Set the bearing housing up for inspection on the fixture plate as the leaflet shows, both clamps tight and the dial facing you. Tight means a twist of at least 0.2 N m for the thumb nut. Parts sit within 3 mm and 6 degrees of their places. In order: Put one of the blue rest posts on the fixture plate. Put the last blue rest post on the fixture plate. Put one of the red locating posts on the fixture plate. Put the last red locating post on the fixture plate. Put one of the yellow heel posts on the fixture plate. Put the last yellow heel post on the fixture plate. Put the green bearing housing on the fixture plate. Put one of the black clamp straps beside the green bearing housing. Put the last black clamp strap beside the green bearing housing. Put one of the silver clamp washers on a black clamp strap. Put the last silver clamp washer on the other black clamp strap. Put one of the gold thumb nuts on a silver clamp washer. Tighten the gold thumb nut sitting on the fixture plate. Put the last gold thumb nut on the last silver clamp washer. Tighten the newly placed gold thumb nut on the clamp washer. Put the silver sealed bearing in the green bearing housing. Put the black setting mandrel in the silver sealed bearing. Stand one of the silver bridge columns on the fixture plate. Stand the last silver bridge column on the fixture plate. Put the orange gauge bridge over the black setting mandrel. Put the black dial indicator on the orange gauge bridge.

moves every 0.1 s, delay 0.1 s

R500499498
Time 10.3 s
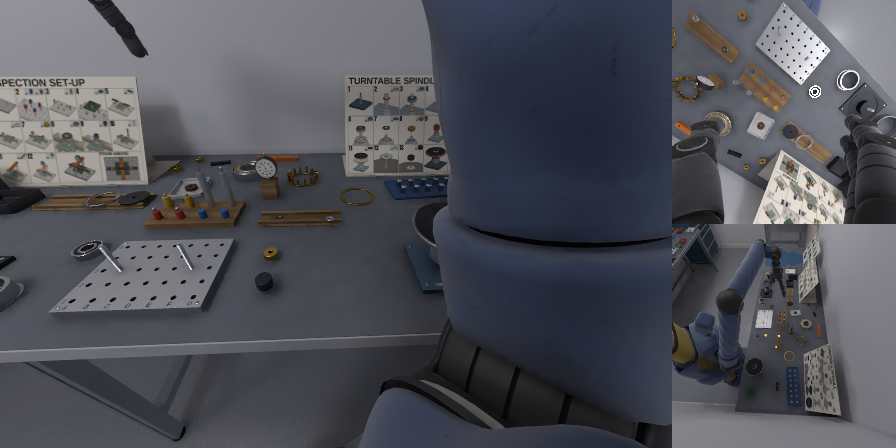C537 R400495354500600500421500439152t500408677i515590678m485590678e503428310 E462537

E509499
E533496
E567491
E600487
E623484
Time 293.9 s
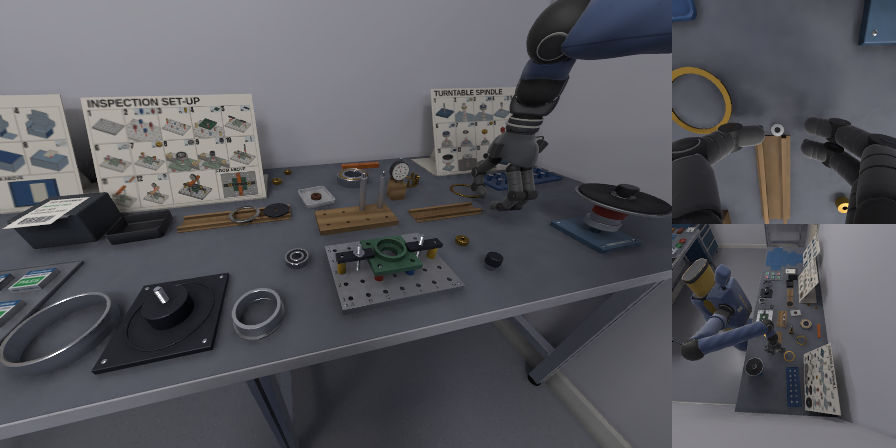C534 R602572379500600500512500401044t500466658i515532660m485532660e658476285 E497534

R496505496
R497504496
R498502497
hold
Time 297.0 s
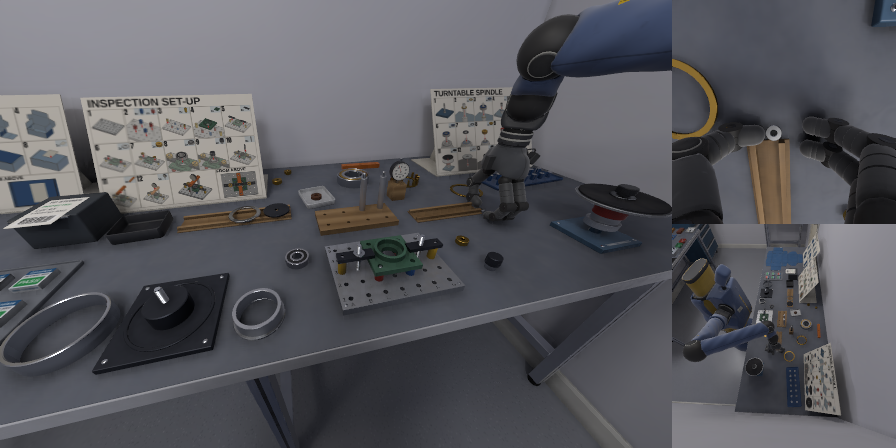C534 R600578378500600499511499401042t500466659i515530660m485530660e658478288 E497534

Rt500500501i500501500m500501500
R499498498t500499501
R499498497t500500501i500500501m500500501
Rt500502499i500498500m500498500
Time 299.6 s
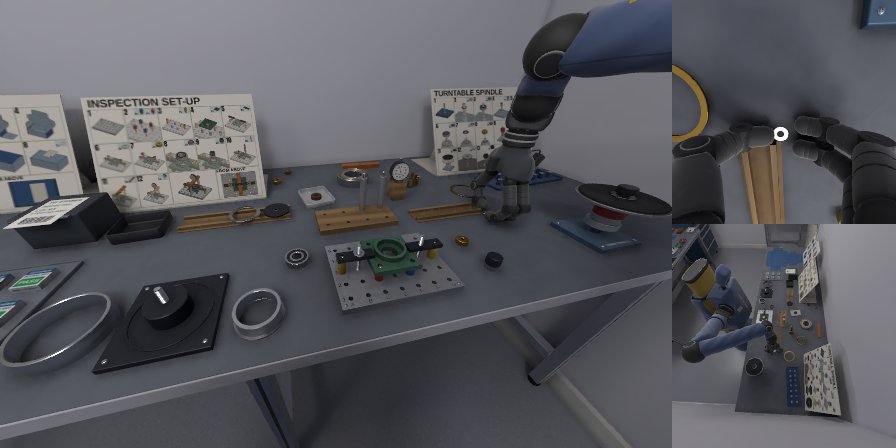C534 R601578376500600499511499401021t500477657i515521659m485521659e660479286 E497534

Rt500501500i500499500m500499500
R500498500t500500501i500500501m500500501
R500498502
R501499502
R502499501
hold
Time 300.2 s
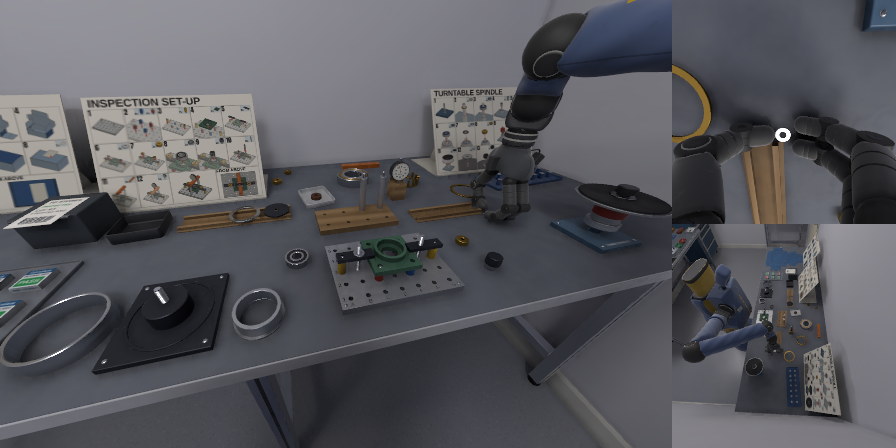C534 R601578376500600499511499401021t500477659i515521660m485521660e660479286 E497534

hold
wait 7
R500499499
R500499499501500500500t500504500i500495500m500495500
Rt500505500i500494500
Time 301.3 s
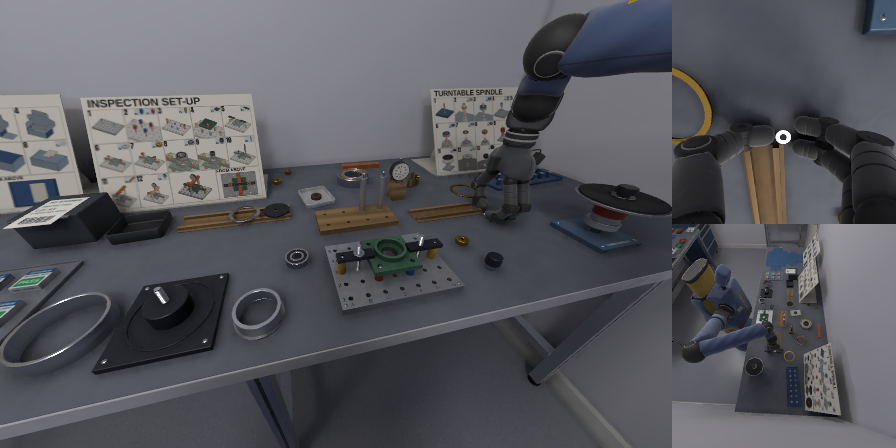C534 R602578377500600499511499401021t500477659i515521660m485521660e660479286 E497534

Rm500495500
R499500500t500504500i500494500m500495500
Rt500498500i500495500m500499500
Ri500495500
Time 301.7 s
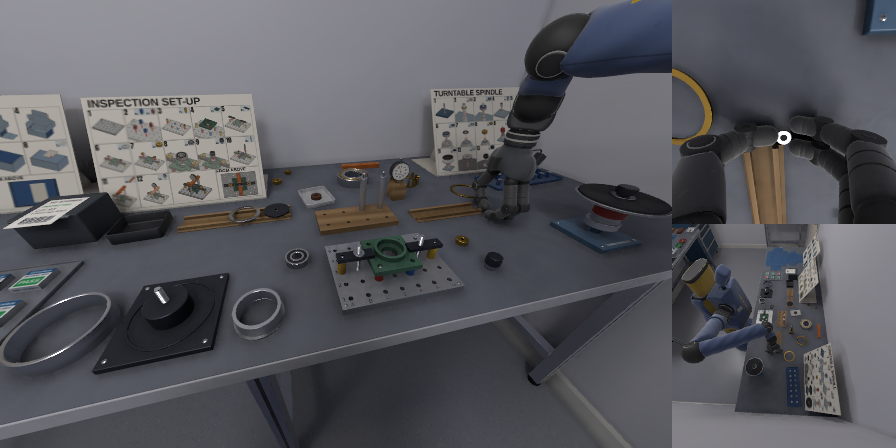C534 R602578377500600500511500401011t500482659i515515660m485517661e661480285 E497534

Ri500494499
R500499499t500501500i500499500
Rt500504499i500499499m500497499
Ri500500499
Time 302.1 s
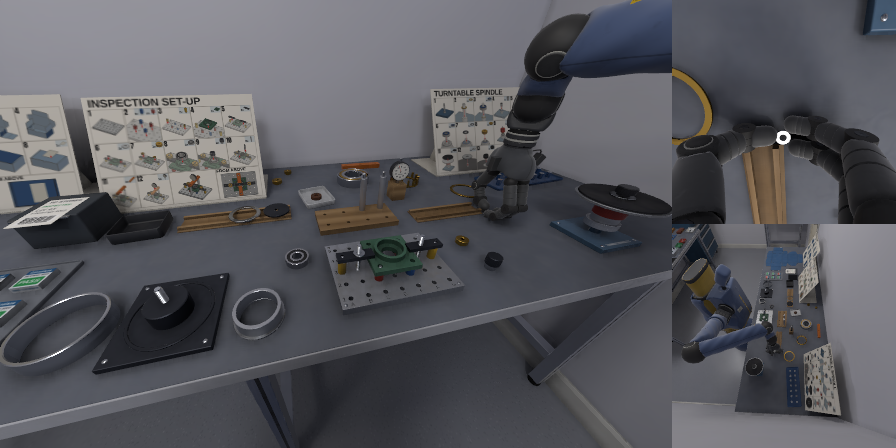C534 R602578377500600500511500401010t500480659i515509660m485516660e661480285 E497534

R499499499t500504499i500499499m500496499
hold
Rt500504498
Rm500496498
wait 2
R499499499
R499498499
R499496499
R499494499t500502499
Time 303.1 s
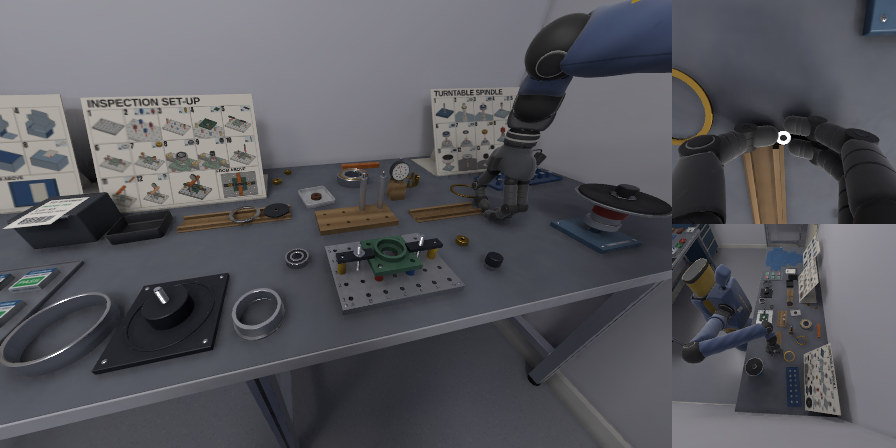C534 R602578377500600500511500401008t500482659i515509659m485517661e661480285 E497534

R500492499
R500492500
R499491500m500497499
R499491499
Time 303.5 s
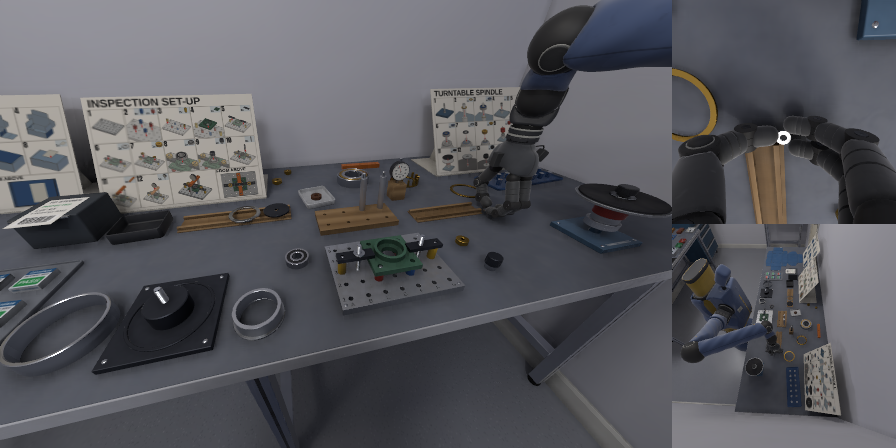C534 R602575377500600500511500401008t500482659i515509659m485516661e660479285 E497534

hold
hold
hold
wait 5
R499492499
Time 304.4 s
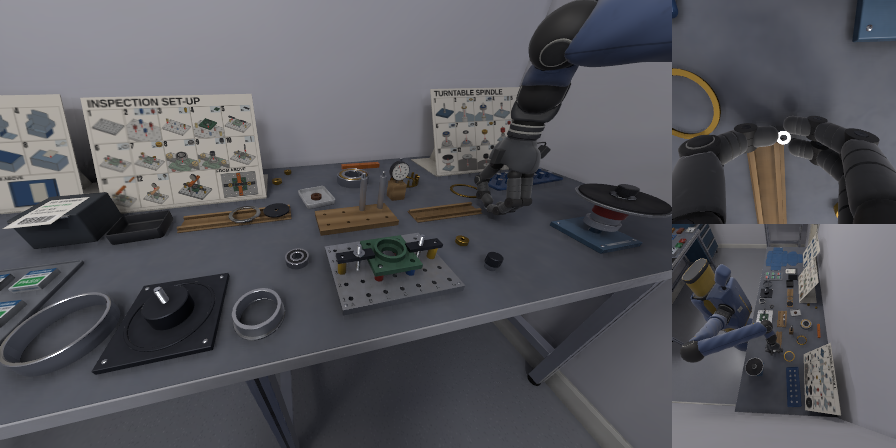C534 R602574377500600500511500401008t500482659i515509659m485517661e660478285 E497534

R499485498
R499477497500499500500
R497474495e494489494
R490475491
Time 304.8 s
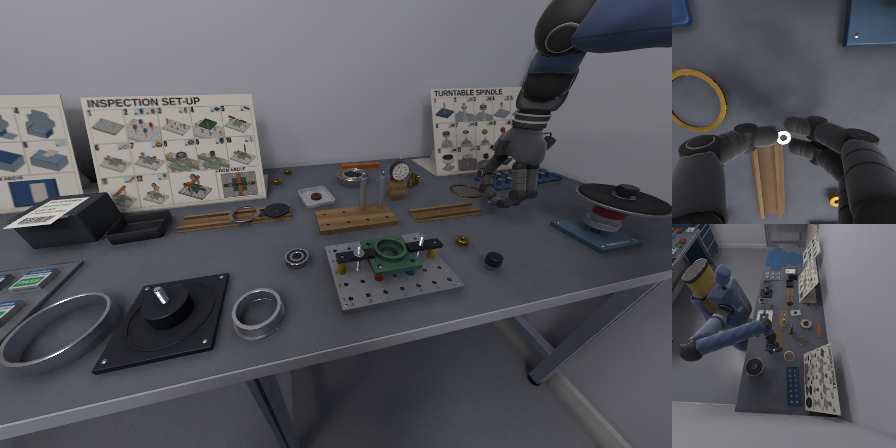C534 R602569376500600500512500401008t500482659i515509659m485517661e659477283 E497534

R482479486
R477485481e495491495
R475491480500499499500
R473494479
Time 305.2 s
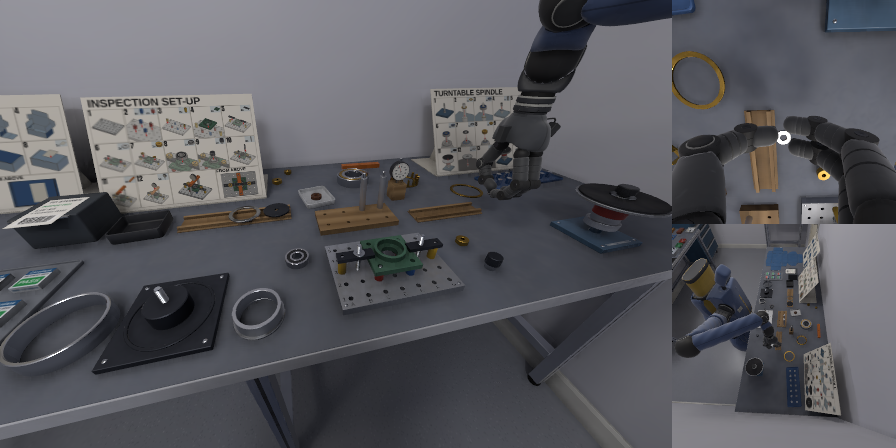C534 R595560370501600500512500401008t500482659i515509659m485517661e656471280 E497534

R473496480t500503499m500495498
R474496480499499501500
R474495480e498496498
R473494480t500504498i500499500
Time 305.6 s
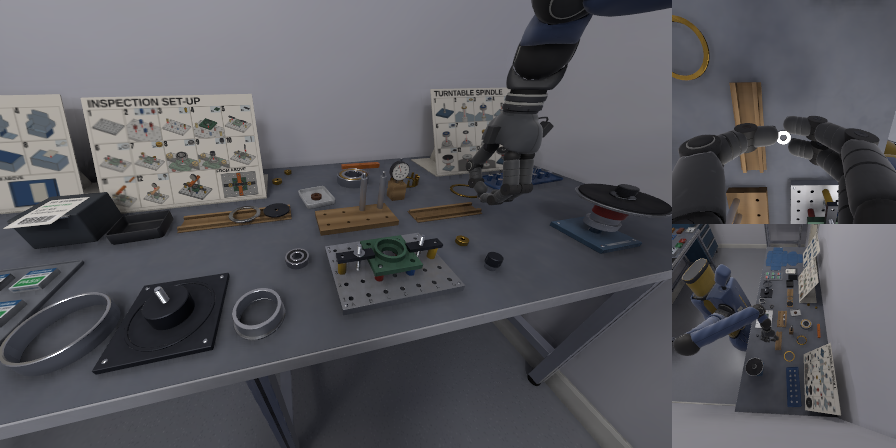C534 R584559362501600500514500401008t500482659i515509659m485516661e655469279 E497534

R473494480
R474495480500499501500
R474495480e496495498
R472495480
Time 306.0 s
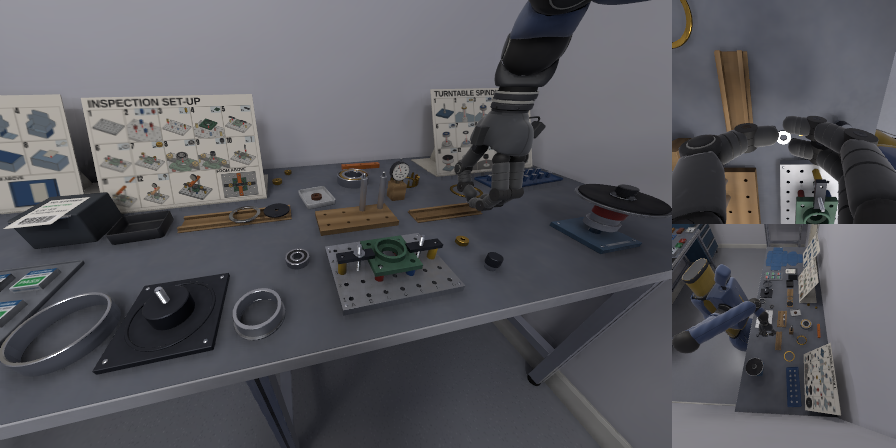C534 R573557354501600500515500401007t500482659i515508659m485517661e653466279 E497534

R471495480
R472495479499499501500
R474494480e494494499
R474495479
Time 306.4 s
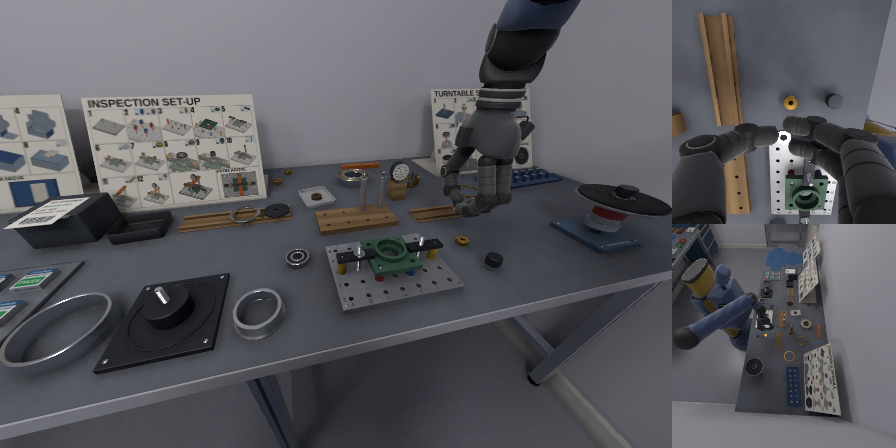C534 R562556346501600500515500401007t500482659i515508659m485517661e649462279 E497534

R473495479500499501500
R474496479
R474496480
R475498480e492494501
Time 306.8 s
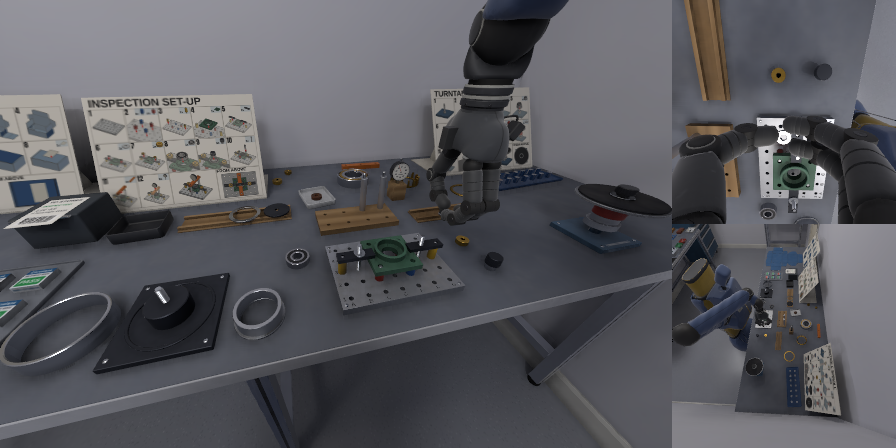C534 R552554339501600500516500401007t500482659i515508659m485517661e645459279 E497534

R476500482
R482504486499499500500
R488508492
R493509496t500503499
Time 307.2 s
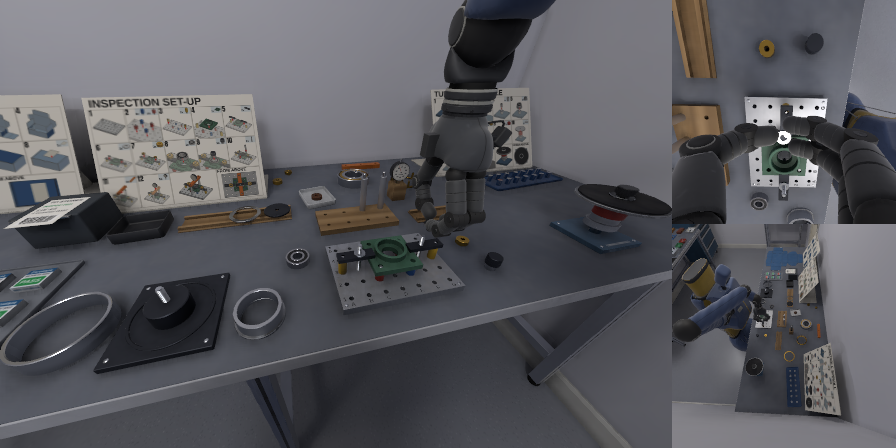C534 R542555331502600500517500401007t500482659i515508659m485517661e641455281 E497534

R496507497500500501500t500502499i500501500
R497503498
hold
hold
